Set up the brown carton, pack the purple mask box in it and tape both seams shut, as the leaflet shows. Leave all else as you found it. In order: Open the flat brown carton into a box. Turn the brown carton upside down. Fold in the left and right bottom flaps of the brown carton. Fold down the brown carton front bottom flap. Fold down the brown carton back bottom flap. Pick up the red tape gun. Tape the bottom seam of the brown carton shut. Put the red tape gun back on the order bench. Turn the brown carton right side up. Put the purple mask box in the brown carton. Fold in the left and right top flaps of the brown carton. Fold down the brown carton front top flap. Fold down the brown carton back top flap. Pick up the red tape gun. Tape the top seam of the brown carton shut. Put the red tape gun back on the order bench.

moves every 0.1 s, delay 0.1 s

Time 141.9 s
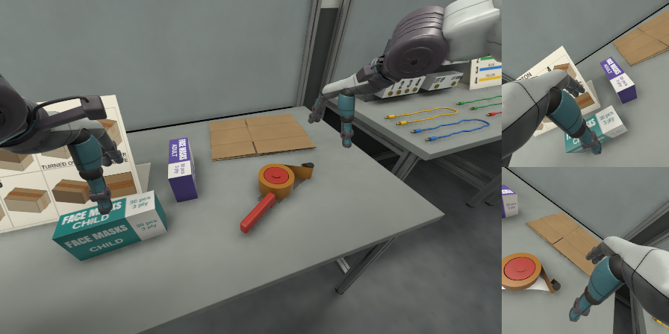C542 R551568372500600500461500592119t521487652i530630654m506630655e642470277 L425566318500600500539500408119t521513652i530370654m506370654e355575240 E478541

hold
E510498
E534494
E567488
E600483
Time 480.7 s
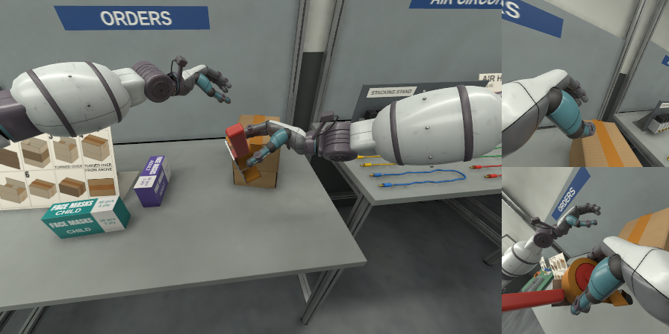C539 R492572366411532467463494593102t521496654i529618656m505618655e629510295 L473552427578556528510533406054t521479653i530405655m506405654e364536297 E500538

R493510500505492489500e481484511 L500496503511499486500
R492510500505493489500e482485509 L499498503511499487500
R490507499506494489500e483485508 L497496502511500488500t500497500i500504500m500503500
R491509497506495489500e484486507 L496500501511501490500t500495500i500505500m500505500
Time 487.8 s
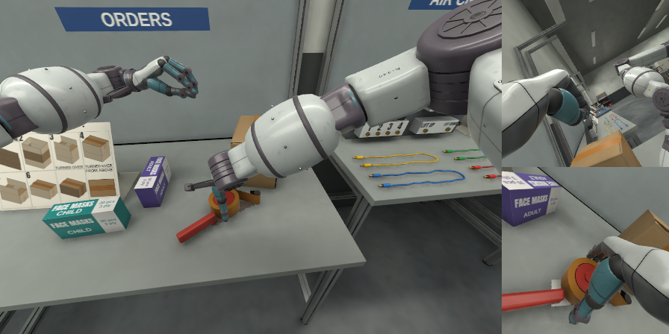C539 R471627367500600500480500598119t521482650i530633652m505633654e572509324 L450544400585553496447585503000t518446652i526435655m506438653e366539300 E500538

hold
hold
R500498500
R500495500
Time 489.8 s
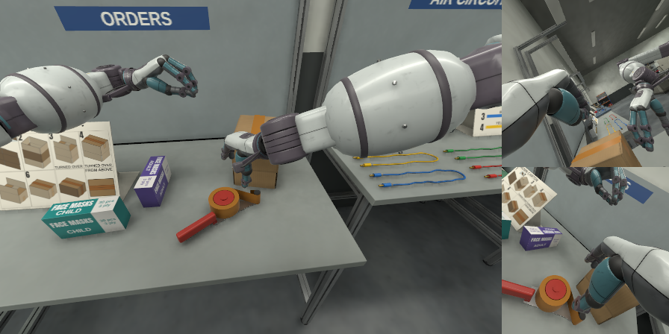C539 R484589365484596524449471581094t521502653i530621656m506613654e610499306 L450543399585553496447585503000t518446652i526435655m506438653e366539300 E500538

R523487504509485508500t500505500m500495500
R522487506508485508500t500505500m500495500
R522489509507485509500t500505500m500495500
R521489511507486509500t500504500m500495500
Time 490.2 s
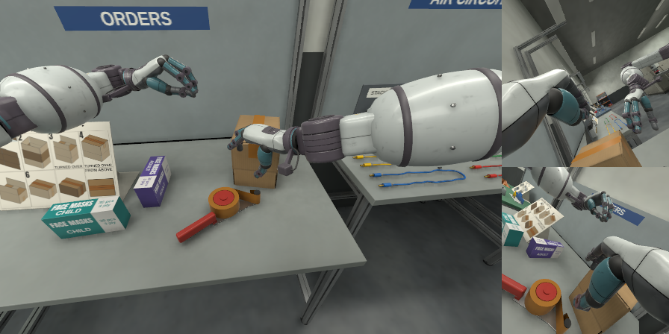C539 R493583366469590532436455563088t522508653i530626655m506607654e629508295 L450543399585553496447585503000t518446652i526435655m506438653e366539299 E500538

R521490513505487509500t500504500m500495500
R521490514505487509500t500504500m500495500
R520491516504487510500m500495500
R520492518503487510500t500503500m500495500e511527494
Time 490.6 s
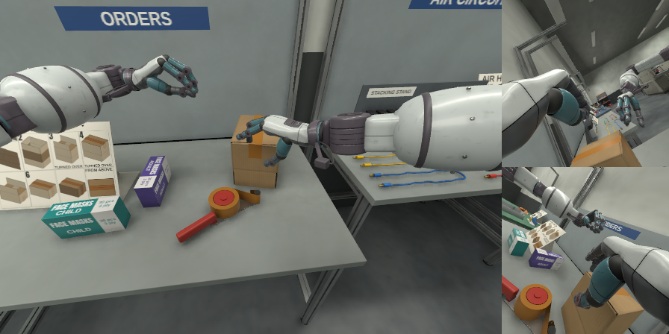C539 R501578371452582532432442545080t522513653i530626655m506601654e639518287 L450543399585553496447585503000t518446652i526435655m506438653e366539299 E500538

R520492520503488509500t500503500m500495500
R519492520502488509500m500495500
R517493521502488509500t500503500m500495500
R516492522502489509500m500495500
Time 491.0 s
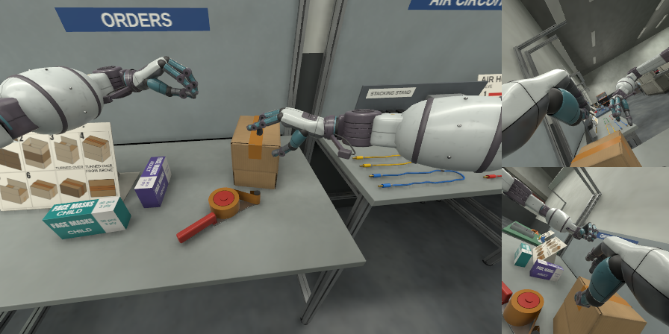C539 R509574379436573525433432529074t522516653i530626655m506595654e642528286 L450544400585553496447585503000t518446652i526435655m506438653e366539300 E500538

R516493522502489509500t500502500m500495500
R515493522502489509500t500502500m500495500
R514494521502490508500t500502500m500495500
R512495519502492507500t500502500m500495500
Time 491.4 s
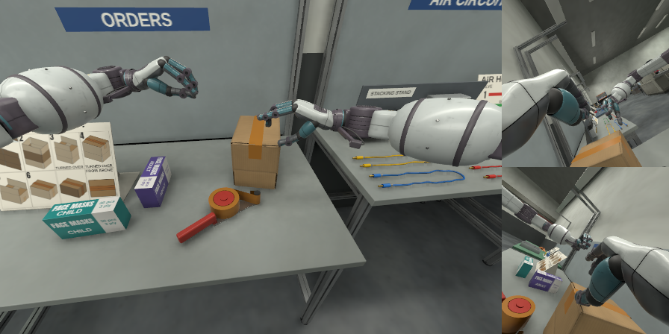C539 R516570388423562514439422514068t522519653i530626655m506587654e638535291 L450544400585553496447585503000t518446652i526435655m506438653e366539300 E500538

R510496516501493506500t500502500m500495500
R507495513501493505500t500502500m500495500
R506497511501495504500t500502500m500495500
R505497509501496503500t500502500m500495500
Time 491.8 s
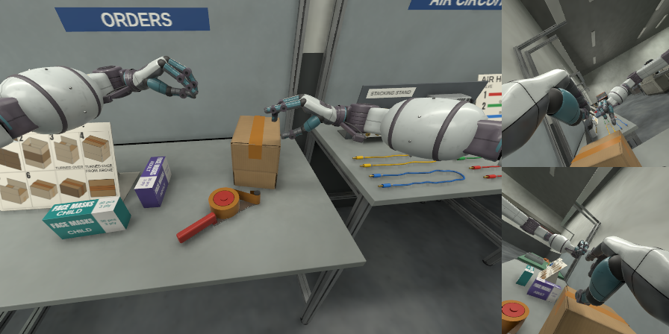C539 R520568394417556507445417506063t522521653i530626655m506581654e632539297 L450544400585553496447585503000t518446652i526435655m506438653e366539300 E500538

R504498507501497502500t500502500m500495500
R502499504501498502500t500502500m500495500
R500500502t500502500m500495500
Rt500502500m500495500
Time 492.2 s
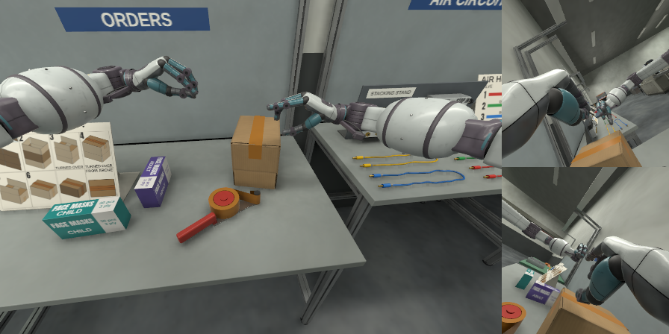C539 R521567397415553505447415503058t522523653i530626655m506576655e629541300 L450544400585553496447585503000t518446652i526435655m506438653e366539300 E500538

Rt500502500m500495500
Rt500503500m500495500
Rm500495500
Rt500503500m500495500
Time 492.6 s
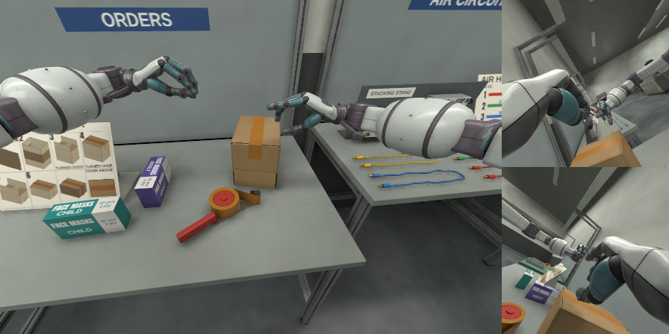C539 R521567397415553505448415503053t522525653i530626655m506570655e629541300 L450544400585553496447585503000t518446652i526435655m506438653e366539300 E500538

hold
Rt500503500
hold
Rt500503500
Rt500503500
hold
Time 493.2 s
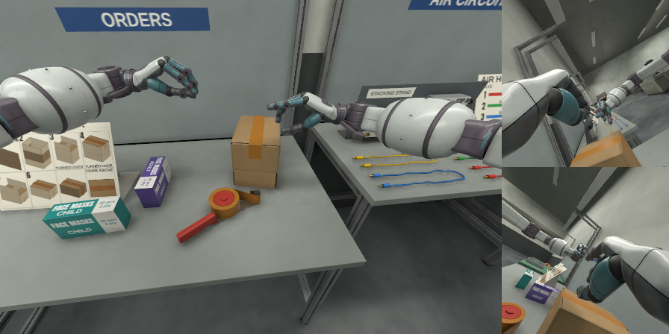C539 R521567397415553505448415503045t522530653i530626655m506565655e629541300 L450544400585553496447585503000t518446652i526435655m506438653e366539300 E500538

Rt500503500
Rt499503500
hold
Rt500503500
Rt500503500
hold
Rt500502500
Rt500502500
Rt500502500
Rt500502500
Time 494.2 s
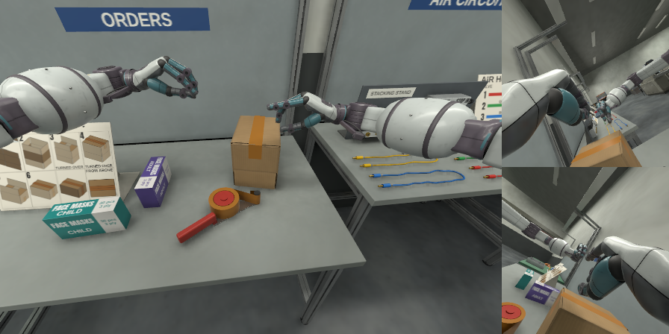C539 R521567397415553505448415503039t522537653i530626655m506565655e629541300 L450544400585553496447585503000t518446652i526435655m506438653e366539300 E500538

Rt500502500
Rt500502500
Rt500502500
Rt500502500
Rt499502500
Rt499502500
Rt500502500
Rt500502500
Rt500503500
B506500497
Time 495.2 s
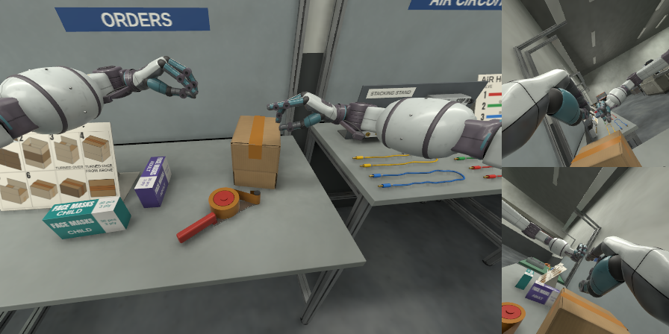C539 R521567397415553505448415503032t521543653i530626655m506565655e629541300 L450544400585553496447585503000t518446652i526435655m506438653e366539300 E500538

Rt500502500 B520500489
Rt500503500 B535499480
B545499475
Rt500502500 B546499476
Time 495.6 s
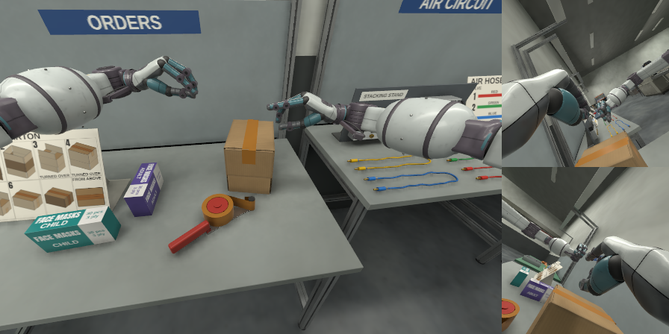C539 R521566397415553505447415503029t522546653i530626655m506565655e628541300 L450543400585553496447585504000t518446652i526435655m506438653e365539297 E500538

Rt500502500 B538499480
Rt500502500 B521500489
Rt500502500
Rt500503500
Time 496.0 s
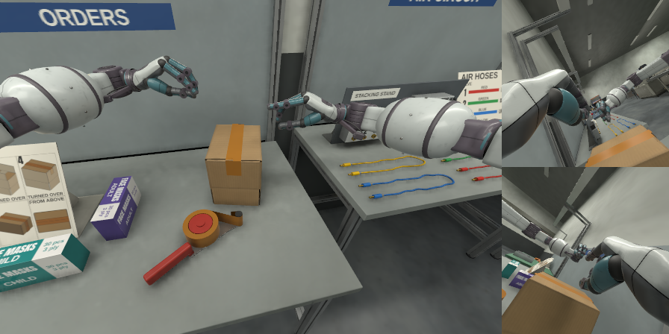C539 R521568396415552504448415504027t522548653i530626655m506565655e628540297 L450545399585553495447585503000t518446652i526435655m506438653e366538297 E500538

hold
Rt500501499i500499500m500498499
Rt501510496i500492502m500495498
Rt499501500i500499500m499500500
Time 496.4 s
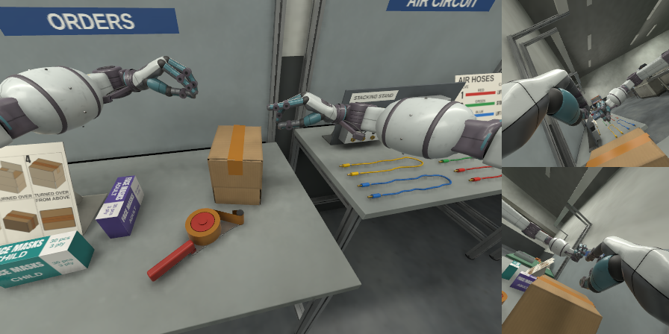C539 R521567397415553505447415503022t522551653i530624655m506564654e629541300 L450544400585553496447585503000t518446652i526435655m506438653e366539300 E500538

Rt499499501i500502498
Ri500506498m500502501
R500499499i500505498
Ri500505498
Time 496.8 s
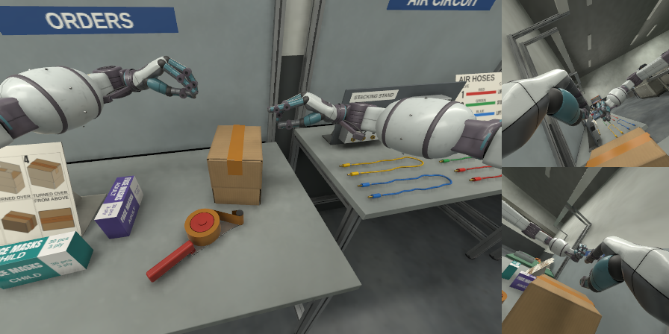C539 R521566397415553505448415503019t522552653i530618657m506564655e629541300 L450544400585553496447585503000t518446652i526435655m506438653e366539300 E500538

R500501501i500505498
Rt501507497i500504499m500497498
Rt502518493i500497501m500494497
Rt503526488i500489502m501491495
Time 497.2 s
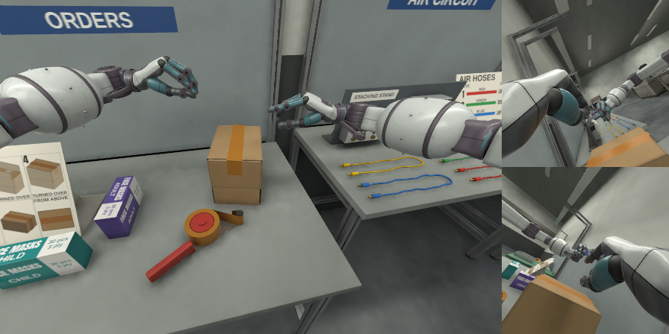C539 R521567397415553505448415503016t522555652i529618657m506564654e629541300 L450544400585553496447585503000t518446652i526435655m506438653e366539300 E500538

Ri500489502m501492496
Rt501512494i500493501
Rt499503499
Ri500499500
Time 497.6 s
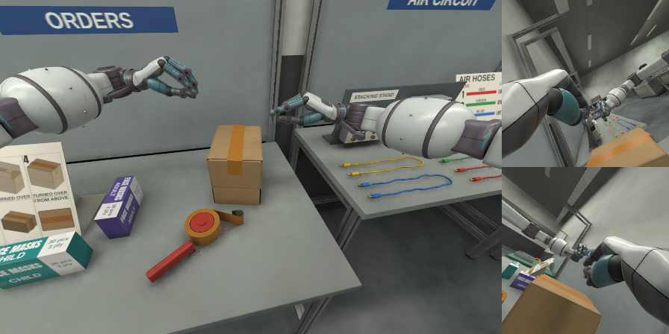C539 R521567397415553505448415503000t525576642i529607659m507557650e629541300 L450544400585553496447585503000t518446652i526435655m506438653e366539300 E500538

Rt496475511i501521496m499508504 Le500488500
Ri501518496 Le501480501
Ri500512496 Le502478501
Ri500500499 Le502479500
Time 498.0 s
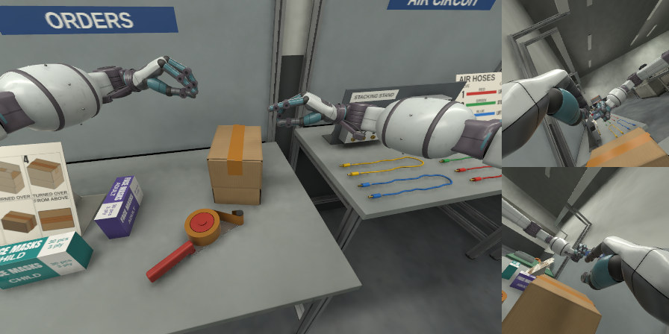C539 R521567397415553505448415503009t524561650i530621656m506561653e629541300 L450544400585553496447585503000t518446652i526435655m506438653e366535300 E500538

Ri500497500 Le503479501
Ri500496500 Le504479501
Le505479502
Ri500497499e500500500 Le506480502
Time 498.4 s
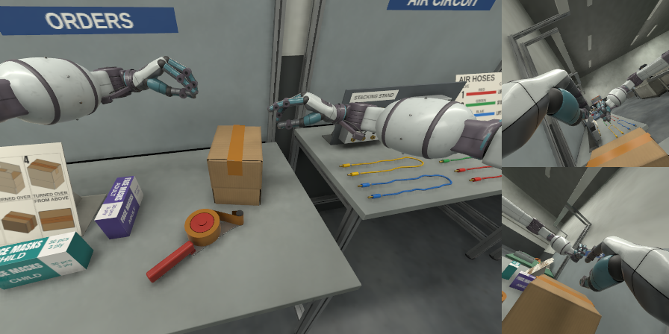C539 R521567397415553505448415503019t522552654i530618655m506564654e629541300 L450544400585553496447585503000t518446652i526435655m506438653e368526300 E500538

Ri500496500 Le508478503
Ri500496500 Le507482502
Ri500494500
hold
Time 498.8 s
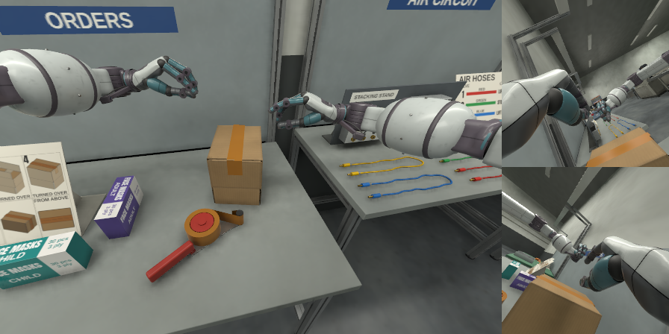C539 R521566397415553505448415503017t522552654i530614655m506564654e629540300 L450543400585553496447585503000t518446652i526435655m506438653e370518301 E500538

Ri500495500
Ri500495500
Ri500495500
Ri500495500
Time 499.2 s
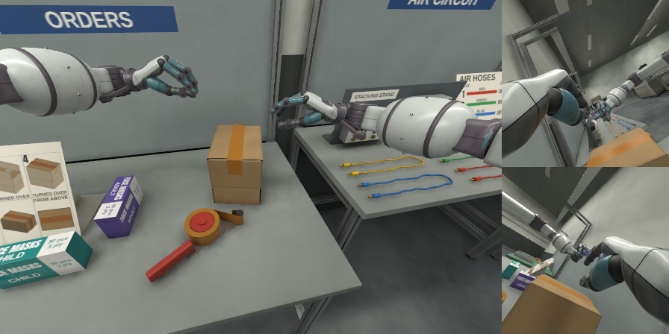C539 R521566397415553505448415503014t522552654i530607655m506564654e629540300 L450543400585553496447585503000t518446652i526435655m506438653e370517301 E500538

Ri500495500
Ri500495500
Ri500495500
Ri500495500
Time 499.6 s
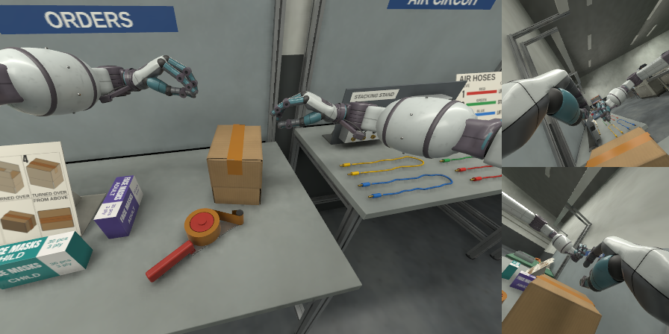C539 R521566397415553505448415503011t522552654i530602655m506564654e629540300 L450543400585553496447585503000t518446652i526435654m506438653e370517301 E500538

R500501500t500488499i500478500m500513500 L500501500
R499502501t500484500i500481500m500516500 L500504500
R498504501t500502500i500501500m500498500 L500508500
R497507502500499500500t500504500i500508499m500496500 L500514500
